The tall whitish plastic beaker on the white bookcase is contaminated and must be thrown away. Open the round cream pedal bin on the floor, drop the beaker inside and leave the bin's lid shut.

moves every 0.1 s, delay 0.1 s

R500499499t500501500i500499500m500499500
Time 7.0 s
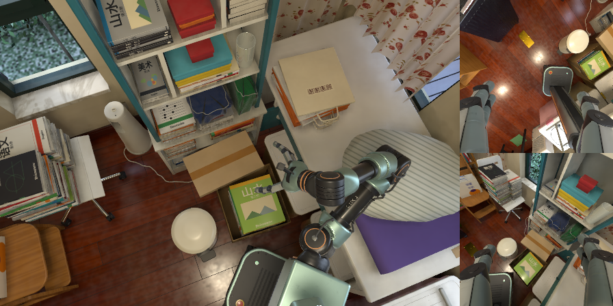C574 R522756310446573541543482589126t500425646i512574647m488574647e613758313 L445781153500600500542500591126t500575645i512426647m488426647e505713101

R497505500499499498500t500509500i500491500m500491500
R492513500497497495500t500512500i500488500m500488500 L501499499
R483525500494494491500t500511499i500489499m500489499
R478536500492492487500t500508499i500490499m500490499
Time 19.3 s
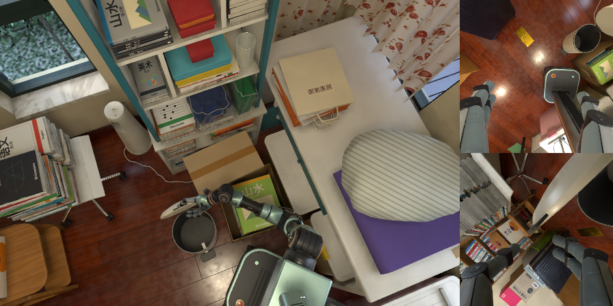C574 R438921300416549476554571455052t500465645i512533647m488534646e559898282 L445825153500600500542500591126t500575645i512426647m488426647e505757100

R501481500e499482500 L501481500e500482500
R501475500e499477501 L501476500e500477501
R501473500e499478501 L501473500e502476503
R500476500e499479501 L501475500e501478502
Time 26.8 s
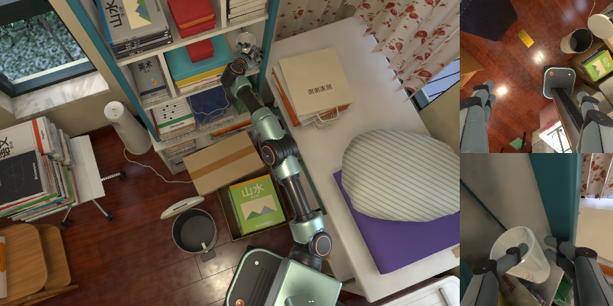C574 R515804444535550579581527447024t500479645i512520647m488520646e532772328 L445799153500600500542500591126t500575645i512426647m488426647e505731100

R501499498
hold
hold
Rt500504500i500496500m500496500
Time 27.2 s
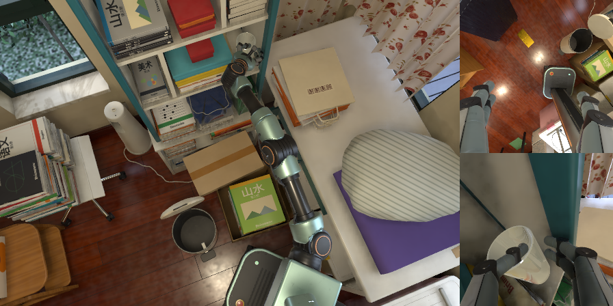C574 R515805444535550579581527447024t500479645i512520647m488520646e532772328 L445799153500600500542500591126t500575645i512426647m488426647e505731100

Rt500505500i500495500m500495500
Rt500505500i500495500
Rt500505500i500495500m500495500
Rt500505500i500495500m500495500
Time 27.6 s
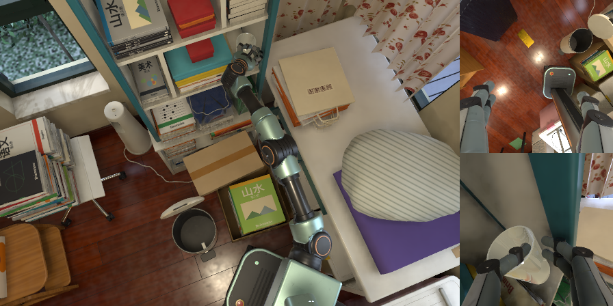C574 R515805445535550579581527447015t500483645i512515647m488515647e532772328 L445799153500600500542500591126t500575645i512426647m488426647e505731100

Rt500505500i500495500m500495500
Rt500505500i500495500m500495500
Rt500505500i500495500m500495500
Rt500503500i500495500m500495500
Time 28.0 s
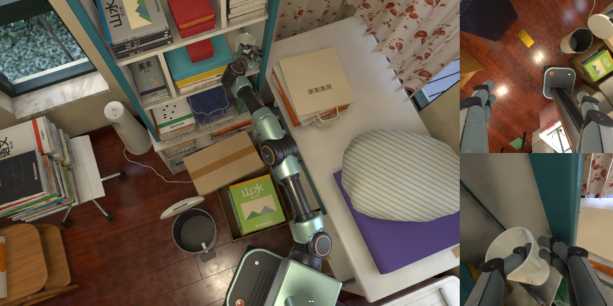C574 R515805445535550579581527447003t500489646i512509647m488510647e532772328 L445799153500600500542500591126t500575645i512426647m488426647e505731100

Rt500501499i500499499m500498499
Rt500508496i500495497m500493496
Rt500515492i500491495m500488494
Rt500519490i500488494m500485493
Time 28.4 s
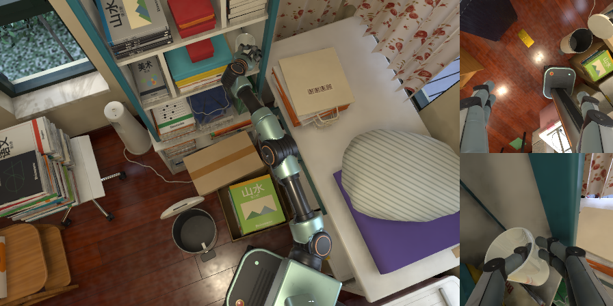C574 R515805445535550579581527447000t500491645i512506645m488509647e532772328 L445799153500600500542500591126t500575645i512426647m488426647e505731100

R501497497
R501491493t500516492
R503486488
R506485480
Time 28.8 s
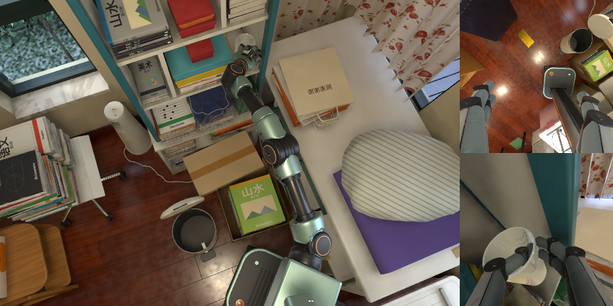C574 R515803443535550579581527447000t500492644i512505645m488508646e533770328 L445799153500600500542500591126t500575645i512426647m488426647e505731100

R509488472
R511489465499501501500
R512491461
R512493455499500500500
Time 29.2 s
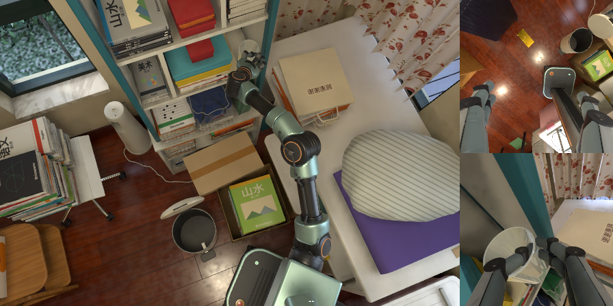C574 R519799431535551579580527447000t500492644i512505645m488508646e547757325 L446799153500600500542500591126t500575645i512426647m488426647e505731100

R511496449499498499500
R500507451496491499500
R485522459493483498500
R475532465491478497500
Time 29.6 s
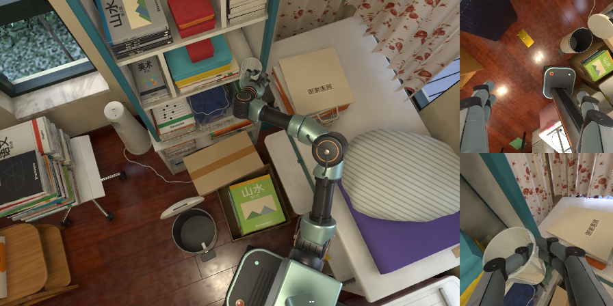C574 R519800411527553580585525454000t500492645i512505645m488508646e568753324 L446799153500600500542500591126t500575645i512426647m488426647e505731100

R471535469491477497500
R471534468491477497500
R472532466492477498500
R473529464493477499500
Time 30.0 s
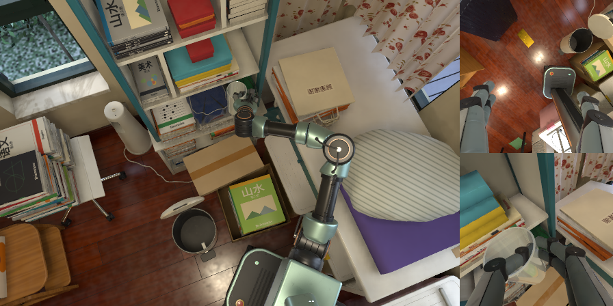C574 R506815397503563578597516483000t500492645i512505645m488508646e578762327 L445799153500600500542500591126t500575645i512426647m488426647e505730100

R474528463494478499500
R474527462494478499500
R474527460495477499500
R474526459495477500500
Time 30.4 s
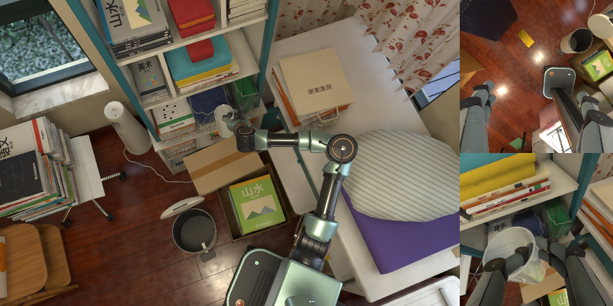C574 R494828381480570569598514515000t500492645i512505645m488508646e583774330 L445799153500600500542500591126t500575645i512426647m488426647e505731100

R475524460496479500500
R478520463497481501500
R482516467498484501500e503532503
R484514471498485502500e502550500 Le501500502
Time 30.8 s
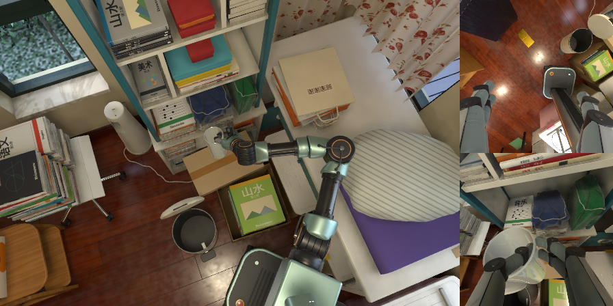C574 R483838365460573556589516542000t500492645i512505645m488508646e585788332 L445799153500600500542500591126t500575645i512426647m488426647e505730100

R484515470499485501500e498554498
R480519462499482502500
R477522458499480503500
R476524456499480504500
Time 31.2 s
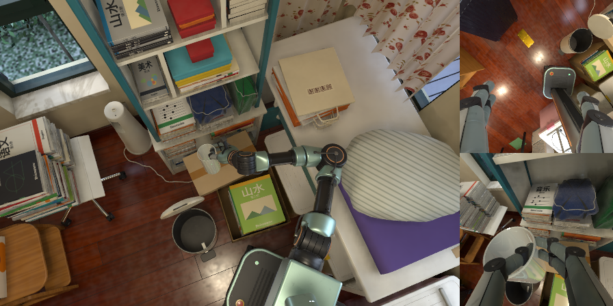C574 R475846350447572544576518563000t500492645i512505645m488508646e585810331 L445799153500600500542500591126t500575645i512426647m488426647e505731101

R477526457499481504500
R478527459499482503500
R478530460499483502500
R478533461499485502500
